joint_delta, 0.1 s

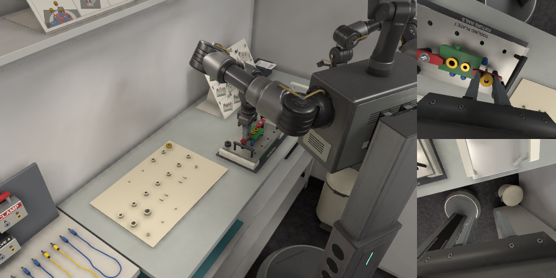R joints 108 37 -116 127 -70 3 -33, 427 -252 200, 0 0 -100, 50 -87 0, 44. L joints 99 22 -125 116 -58 -5 -143, 443 178 110, 0 0 -100, -60 80 0, 27. Torso joints 853. Base. Camera -552 832 1043, 70 -33 -63, -43 -90 0

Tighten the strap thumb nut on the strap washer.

L500500500499501500491490 B500500500
